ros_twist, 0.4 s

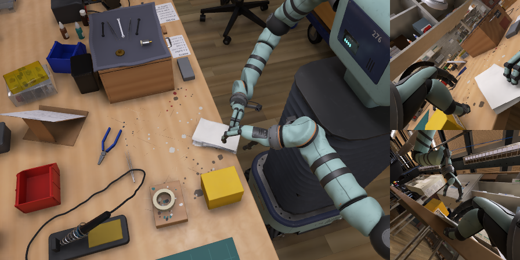R 395 -53 749, 50 76 -40, 22 34 91, 27, tips 13 20 104, 18 59 105, 3 59 105. L 437 52 850, 40 -21 -89, -79 41 -45, 55, tips 12 -6 104, 18 -74 105, 4 -73 105. Camera 669 472 1602, -14 -55 -83, -96 27 -1

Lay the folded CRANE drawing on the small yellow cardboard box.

right_twist: {linear: {x: 0.000, y: 0.000, z: 0.000}, angular: {x: 0.00, y: 0.00, z: 0.00}}
right_gripper: {position: 0.016}
right_thumb: {thumb_x: 0.000, thumb_y: 0.007, thumb_z: 0.000}
right_index: {index_x: 0.000, index_y: -0.008, index_z: 0.000}
right_middle: {middle_x: 0.000, middle_y: -0.011, middle_z: 0.000}
left_twist: {linear: {x: 0.000, y: 0.000, z: 0.000}, angular: {x: 0.00, y: 0.00, z: 0.00}}
left_gripper: {position: 0.056}
left_thumb: {thumb_x: 0.000, thumb_y: 0.000, thumb_z: 0.000}
left_index: {index_x: 0.000, index_y: 0.000, index_z: 0.000}
left_middle: {middle_x: 0.000, middle_y: 0.000, middle_z: 0.000}
